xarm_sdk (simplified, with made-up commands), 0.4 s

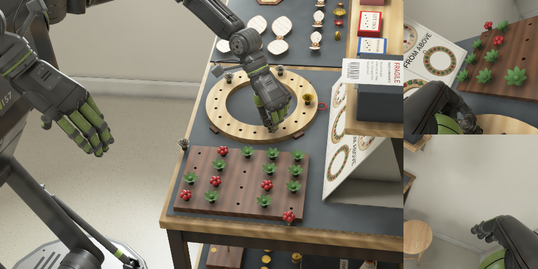R 446 -228 499, 0 0 -100, 100 0 0, 96, tips 15 -12 123, 21 106 124, 4 106 125, -13 107 122, -28 104 102. L 550 345 50, 4 -3 -100, -86 52 -5, 5, tips 15 -32 124, 16 -60 125, 7 -45 65, -10 -42 58, -22 -41 52. Base. Camera 1036 -837 1217, -37 63 -68, 90 43 -9
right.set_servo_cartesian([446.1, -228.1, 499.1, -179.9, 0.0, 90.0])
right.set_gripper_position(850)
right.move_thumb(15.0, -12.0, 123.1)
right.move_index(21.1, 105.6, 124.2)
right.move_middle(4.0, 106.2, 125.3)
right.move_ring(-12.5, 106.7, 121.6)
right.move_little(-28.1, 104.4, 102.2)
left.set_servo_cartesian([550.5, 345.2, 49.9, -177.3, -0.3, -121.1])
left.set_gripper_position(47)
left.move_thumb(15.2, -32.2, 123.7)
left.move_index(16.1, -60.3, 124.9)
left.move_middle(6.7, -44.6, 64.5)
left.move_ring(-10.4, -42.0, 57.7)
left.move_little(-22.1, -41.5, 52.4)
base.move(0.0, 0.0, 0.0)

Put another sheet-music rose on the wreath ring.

right.set_servo_cartesian([445.9, -228.2, 499.1, -179.9, -0.1, 90.0])
left.set_servo_cartesian([550.6, 344.9, 44.6, -177.3, -0.3, -121.1])
left.set_gripper_position(0)
left.move_thumb(15.7, -37.6, 122.3)
left.move_index(16.2, -56.3, 123.8)
left.move_middle(6.5, -44.8, 65.1)
left.move_ring(-10.7, -42.2, 57.5)
left.move_little(-21.4, -41.5, 52.4)
base.move(0.1, 0.3, 0.0)
